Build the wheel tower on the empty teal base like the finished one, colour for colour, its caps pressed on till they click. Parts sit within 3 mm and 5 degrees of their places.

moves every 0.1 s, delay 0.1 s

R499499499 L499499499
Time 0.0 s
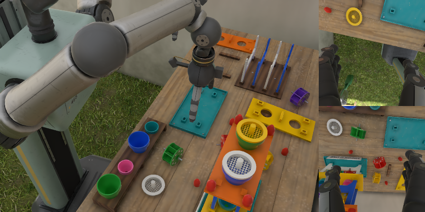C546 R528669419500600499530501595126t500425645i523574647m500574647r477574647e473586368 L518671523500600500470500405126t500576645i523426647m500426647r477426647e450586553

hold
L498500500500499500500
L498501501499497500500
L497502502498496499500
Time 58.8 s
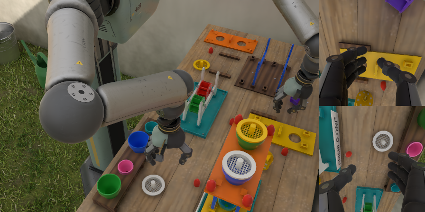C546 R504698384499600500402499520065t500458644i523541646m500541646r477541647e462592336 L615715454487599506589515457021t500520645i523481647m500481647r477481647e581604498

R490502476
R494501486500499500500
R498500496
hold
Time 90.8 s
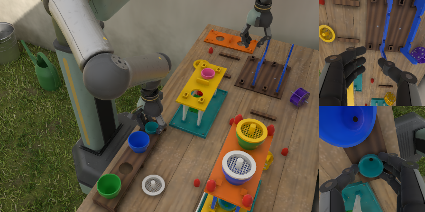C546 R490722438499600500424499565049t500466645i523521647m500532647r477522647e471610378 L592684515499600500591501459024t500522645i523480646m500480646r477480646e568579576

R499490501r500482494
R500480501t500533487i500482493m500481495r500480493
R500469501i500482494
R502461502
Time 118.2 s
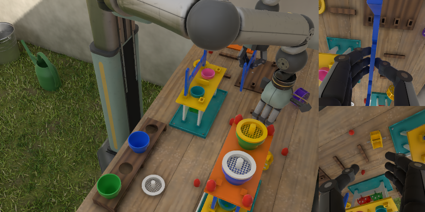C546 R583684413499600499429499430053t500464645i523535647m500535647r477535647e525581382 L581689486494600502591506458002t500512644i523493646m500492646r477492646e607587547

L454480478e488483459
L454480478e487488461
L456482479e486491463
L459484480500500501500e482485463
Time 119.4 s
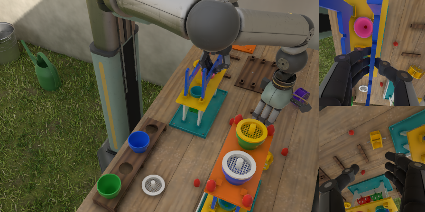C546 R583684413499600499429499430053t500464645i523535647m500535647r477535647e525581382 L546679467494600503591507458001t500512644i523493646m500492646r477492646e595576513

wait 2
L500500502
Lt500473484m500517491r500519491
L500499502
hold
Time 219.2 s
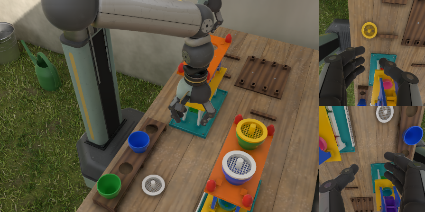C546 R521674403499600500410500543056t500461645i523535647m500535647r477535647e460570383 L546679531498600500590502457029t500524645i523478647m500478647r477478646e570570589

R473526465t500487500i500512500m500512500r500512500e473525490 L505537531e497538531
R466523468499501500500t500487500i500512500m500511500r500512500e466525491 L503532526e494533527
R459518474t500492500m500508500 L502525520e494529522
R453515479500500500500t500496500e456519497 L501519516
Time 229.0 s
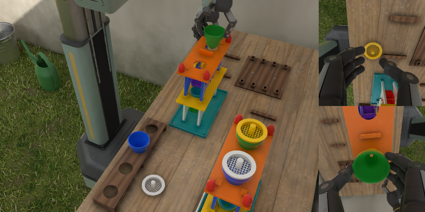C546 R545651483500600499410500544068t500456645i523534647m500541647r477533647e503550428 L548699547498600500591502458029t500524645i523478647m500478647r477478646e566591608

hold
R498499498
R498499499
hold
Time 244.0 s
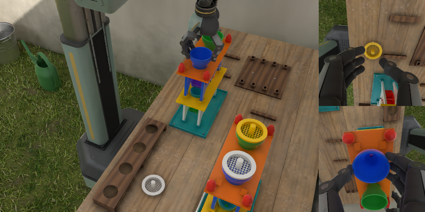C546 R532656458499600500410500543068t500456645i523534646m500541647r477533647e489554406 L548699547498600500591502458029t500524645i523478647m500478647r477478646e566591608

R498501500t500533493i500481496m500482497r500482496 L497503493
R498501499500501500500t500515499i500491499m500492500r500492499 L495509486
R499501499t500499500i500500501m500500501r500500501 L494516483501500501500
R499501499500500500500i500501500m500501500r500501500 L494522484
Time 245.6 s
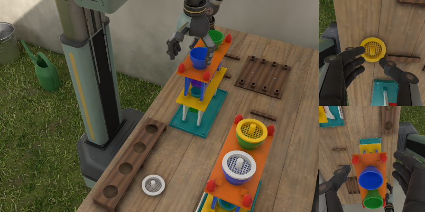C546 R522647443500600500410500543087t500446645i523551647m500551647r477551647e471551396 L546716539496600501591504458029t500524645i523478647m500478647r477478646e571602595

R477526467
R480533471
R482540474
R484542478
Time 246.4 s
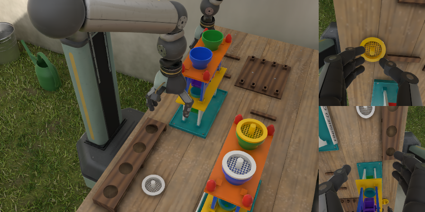C546 R506679417499600500410499543086t500447645i523551647m500551647r477551647e453572381 L546716539496600501591504458029t500524645i523478647m500478647r477478646e571602594

R487536483e486534493
R489531485e489527496
R491525489e490519497
R494518492e492515498
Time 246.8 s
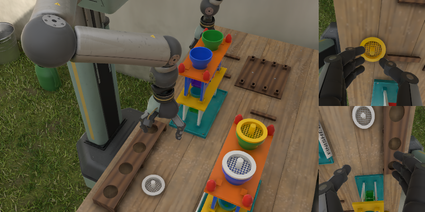C546 R501695410498600500410499544086t500447645i523551647m500551647r477551647e447587378 L546716539496600501591504458029t500524645i523478647m500478647r477478646e571601594

R496510496
hold
hold
hold
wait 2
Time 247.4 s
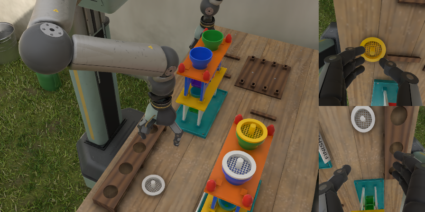C546 R500699408499600500410499544086t500447645i523551647m500551647r477551647e445591377 L546716539496600501591504458029t500524645i523478647m500478647r477478646e571601594

R500499502
hold
hold
hold
L499507501501499500500e499511501
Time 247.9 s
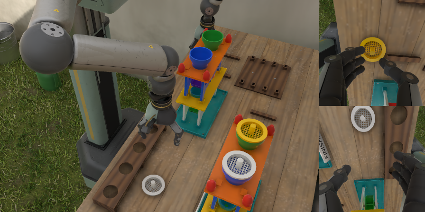C546 R500699408499600500410499544086t500447645i523551647m500551647r477551647e445591377 L546716539496600501591504458029t500524645i523478647m500478647r477478646e571601594

L499515501e497520501
L499519502e497519500
L499518501
L499515501
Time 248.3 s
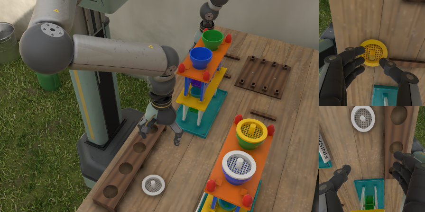C546 R500699408499600500410499544086t500447645i523551647m500551647r477551647e445591377 L546723539496600503591505459029t500524645i523478647m500478647r477478646e571607594

L499511501
L499506501
hold
hold
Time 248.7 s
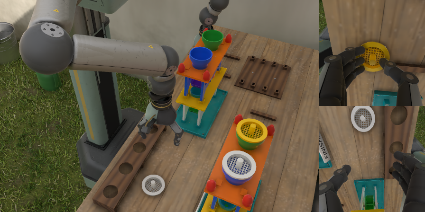C546 R500699408499600500410499544086t500447645i523551647m500551647r477551647e445591377 L546727539496600502591505458029t500524645i523478647m500478647r477478646e570611593

Lt500498500i500502500m500502500r500501500
Lt500495500i500506500m500505500r500505500
Lt500495500
Lt500495500i500506500m500505500r500505500
Lt500495500i500506500m500505500r500505500
Lt500495500i500506500m500505500r500505500
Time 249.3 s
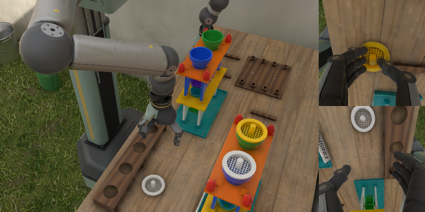C546 R500699408499600500410499544086t500447645i523551647m500551647r477551647e445591377 L546727539496600502591505459019t500519645i523483647m500482647r477483646e570611593

Lt500495500i500505500m500505500r500505500
Lt500495500m500505500r500505500
Lt500498499i500501499m500501499r500500499
Lt500496498i500502499m500503499r500500499
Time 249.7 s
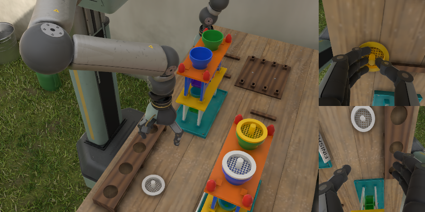C546 R500699408499600500410499544086t500447645i523551647m500551647r477551647e445591377 L546727539496600502591505459011t500515645i523489647m500486647r477488647e570611593

Lt500493497i500503499m500504498r500501499
Lt500493497i500503499m500505498r500502499
L500498500i500503499m500506498r500503500
L500489500m500507498
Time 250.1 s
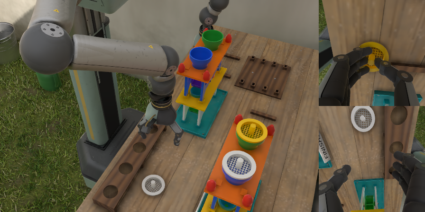C546 R500699408499600500410499544086t500447645i523551647m500551647r477551647e445591377 L546727539496600502591505459010t500513644i523492646m500486647r477489645e570611593

L499479499r500502500
L499468497m500508497
L499459493500499500500i500501499
L500453489
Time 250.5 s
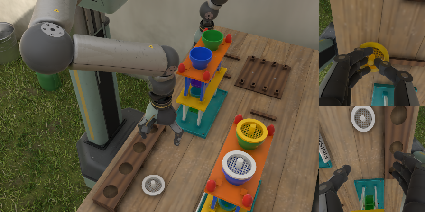C546 R500699408499600500410499544086t500447645i523551647m500551647r477551647e445591377 L546718538496600502591504458009t500513644i523494645m500485647r477492645e571606594

L499450485500499500500e505470489
L499447483e505467487
L499447483e503465486
L499447483500499500500e501456485
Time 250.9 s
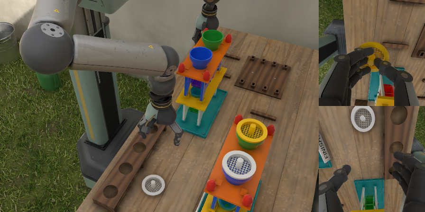C546 R500699408499600500410499544086t500447645i523551647m500551647r477551647e445591377 L546697532496600502591504460009t500513644i523495644m500485647r477492645e572594592

L498449484e498454485
L498448483500499501500e493451485
R499499501 L499447483e490454488
L499448483500499500500e488456491
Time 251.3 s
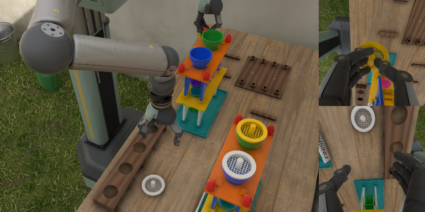C546 R500699408499600500410499544086t500447645i523551647m500551647r477551647e445591377 L546674524496600502592504461009t500513644i523495644m500485647r477492645e571573586

L499448483500499500500e485456491
L499449481e485462490
L499450477500499501500e483464487
L498457470e482465478
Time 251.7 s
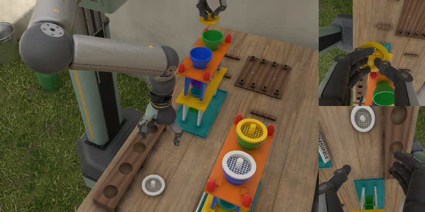C546 R500699408499600500410499544086t500447645i523551647m500551647r477551647e445591377 L546651516496600502592504462009t500513644i523495644m500485647r477492645e565554582

L498465462500499500500e485472468
L497479454e490485457
L497494451e494496451
L498506455500499500500t500495499i500500501m500509497
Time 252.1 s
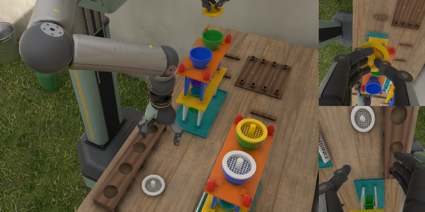C546 R500699408499600500410499544086t500447645i523551647m500551647r477551647e445591377 L545636500496600502593505463009t500513644i523495644m500485647r477492645e559542569

L499514465
L499521480
L499521494
L499512501
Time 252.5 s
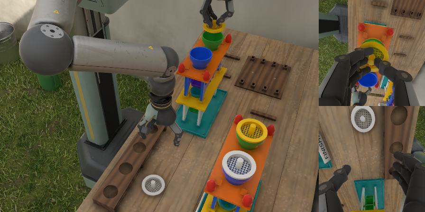C546 R500699408499600500410499544086t500447645i523551647m500551647r477551647e445591377 L545641483496600503593505464009t500513645i523494645m500486647r477492645e559545552

L499503502499500500500
hold
Lt500494498i500501500m500510497r500501500
hold
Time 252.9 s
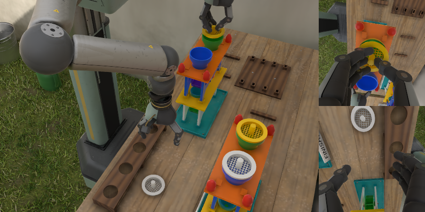C546 R500699408499600500410499544086t500447645i523551647m500551647r477551647e445591377 L545645483496600502593505464009t500513645i523494645m500486647r477492645e560547551

L501501502501499503500
L502503503502499505500
L501504502501499504500
L500504501
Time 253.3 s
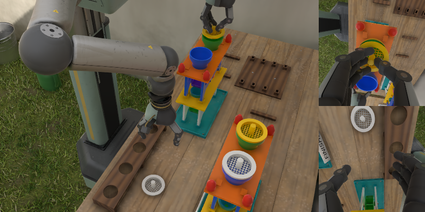C546 R500699408499600500410499544086t500447645i523551647m500551647r477551647e445591377 L545645483492600503593509465009t500513645i523495645m500486647r477493645e561549551

L499504502
L498504502
L499504501
L500504501i500501500m500511496r500501500
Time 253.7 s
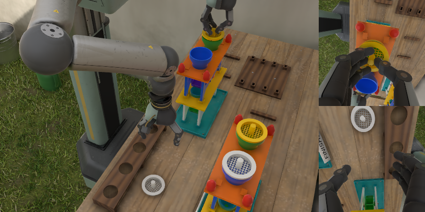C546 R500699408499600500410499544086t500447645i523551647m500551647r477551647e445591377 L545648483490599503593510465009t500513645i523495645m500486647r477493645e562550551

hold
hold
hold
hold
hold
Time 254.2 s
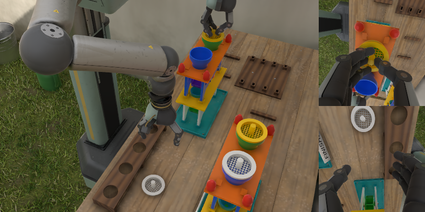C546 R500699408499600500410499544086t500447645i523551647m500551647r477551647e445591377 L545649483490599503593510465009t500513645i523496645m500486647r477494645e562551550

R497502492t500504500i500496500m500496500r500497500 L499500502500501500500t500497499m500506498
R494505482t500507500i500493500m500493500r500494500 Lt500501500m500501500
R491508473t500510500i500490500m500490500r500491500 Li500499500m500499500r500499500
R490510468501499501500t500510500i500489500m500489500r500489500e484509500 L499499501t500501500e500501498
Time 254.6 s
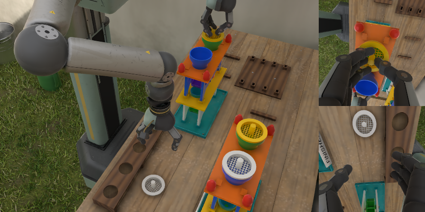C546 R498700403499600500410499544078t500451645i523546647m500546647r477547647e442591377 L545649483490599504593510464011t500514645i523496645m500485648r477494645e562551550

R489512463t500508500i500489500m500489500r500488500 Lt500501500i500498500m500499500r500498500e498498498
R489514463500500501500t500506500i500489500m500488500r500488500 Lt500501500i500498500m500499500r500498500
R492518471500500501500t500506500i500488500m500488500r500488500 Lt500505499i500494500m500495499r500494500
R494522482t500508500i500488500m500488500r500489500 L500498502t500508500i500487501m500493499r500489501
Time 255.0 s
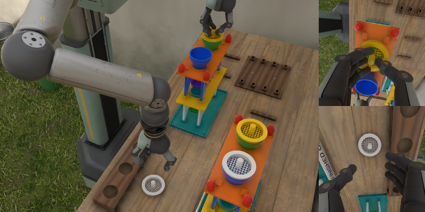C546 R495706388497600501410497543058t500459645i523535647m500535647r477535647e435594377 L545649483490599504593510464013t500515645i523495645m500484648r477492645e561550550

R497522491t500510500i500495500m500495500r500494500 L501489502t500511500i500484501m500491499r500486501
R498519498t500512500i500495500m500495500r500494500 L503480504500499499500t500512500i500484501m500490500r500486501
R499510501t500505500i500499500m500499500r500499500 L512479511i500488501r500489501
Rt500508498i500493499m500494499r500494499 L522485519499500499500t500505500m500497500
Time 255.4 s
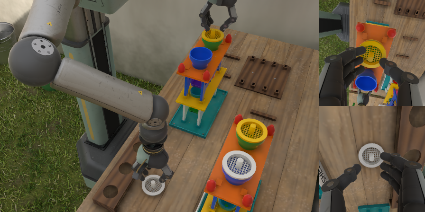C546 R493716383496600502410496543036t500470645i523525647m500524647r477524647e437598377 L547644484491600504593510465035t500526645i523477646m500473647r477477646e560548552

R500499502t500502500i500499500m500499500r500498500 L533495527499500498500r500497500
Rt500504500i500499500m500499500 L539505531499500498500
Rt500508498i500496499m500496499r500496499 L541509531499500498500e506504526
Rt500519494i500490497m500490497r500490497 L540509531500500498500e504504524
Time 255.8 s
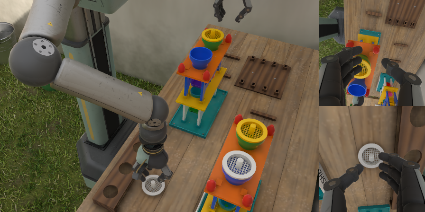C546 R493716383497600501410496543030t500474645i523522646m500522646r477522647e438598377 L561643496493600502593507465040t500529645i523472647m500472647r477472647e562547564

Rt500501500i500501500m500501500r500501500 L539508530500500498500e504506523
Rt500496502 L538509531499499498500e504507522
L538508531499499497500
L538508531
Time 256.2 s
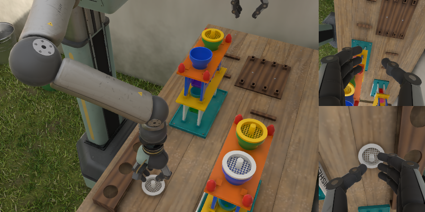C546 R493716383497600501410496543021t500481643i523520646m500519646r477520646e438598377 L576647507495600501594505465040t500529645i523472647m500472647r477472647e564549575

L534508527500500498500
L529507523500500498500
L523505518
L517503514
